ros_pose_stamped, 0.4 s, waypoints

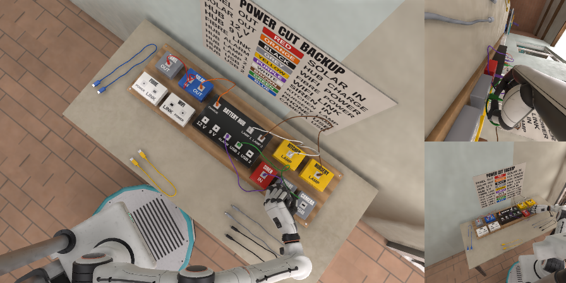R 784 -109 70, 80 43 -42, -43 90 9, 0, tips 24 50 154, 26 81 156, 10 62 92, -14 58 82, -30 58 74. Base. Camera 529 49 1277, 7 13 -99, 86 -51 0
pose: {position: {x: 0.7843, y: -0.1087, z: 0.0697}, orientation: {x: -0.166, y: 0.825, z: 0.156, w: 0.518}}
gripper: {position: 0.0000}
thumb: {thumb_x: 0.0243, thumb_y: 0.0503, thumb_z: 0.1535}
index: {index_x: 0.0258, index_y: 0.0811, index_z: 0.1558}
middle: {middle_x: 0.0096, middle_y: 0.0618, middle_z: 0.0920}
ring: {ring_x: -0.0140, ring_y: 0.0583, ring_z: 0.0821}
little: {little_x: -0.0300, little_y: 0.0579, little_z: 0.0742}
base: {forward: 0.0000, left: 0.0000, turn_left: 0.000}

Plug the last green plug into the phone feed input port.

pose: {position: {x: 0.7849, y: -0.1089, z: 0.0667}, orientation: {x: -0.166, y: 0.825, z: 0.156, w: 0.517}}
thumb: {thumb_x: 0.0263, thumb_y: 0.0651, thumb_z: 0.1466}
index: {index_x: 0.0287, index_y: 0.0664, index_z: 0.1478}
middle: {middle_x: 0.0096, middle_y: 0.0641, middle_z: 0.0893}
ring: {ring_x: -0.0142, ring_y: 0.0605, ring_z: 0.0794}
little: {little_x: -0.0312, little_y: 0.0591, little_z: 0.0717}
